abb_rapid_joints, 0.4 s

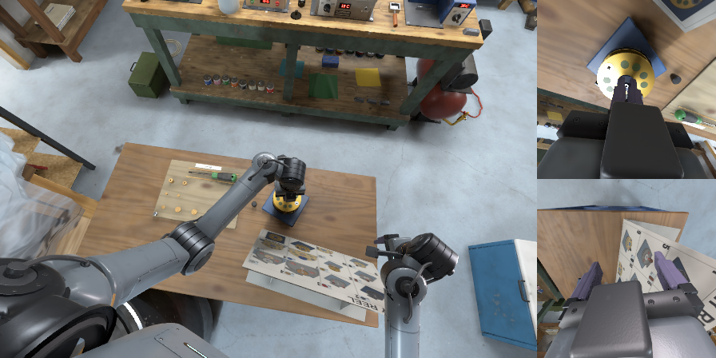R joints 1 16 -19 113 40 -114 40, 401 -245 198, 0 0 -100, -86 -51 0, 94. L joints 18 -4 -10 72 -62 -90 -74, 476 93 95, 0 -1 -100, -55 84 0, 8. Torso joints 654. Base. Camera 210 27 912, 33 18 -93, 47 -88 0
T_ROB_R: MoveAbsJ [1.0,15.5,-18.6,112.5,40.4,-113.7,40.0], vmax, fine, tool0;
T_ROB_R: g_MoveTo 94.0;
T_ROB_L: MoveAbsJ [18.0,-3.5,-10.0,71.7,-61.8,-89.9,-74.4], vmax, fine, tool0;
T_ROB_L: g_MoveTo 7.8;
Set_torso [653.5];
Set_base [0.0,0.0,0.0];

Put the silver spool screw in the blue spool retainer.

T_ROB_L: g_MoveTo 23.2;
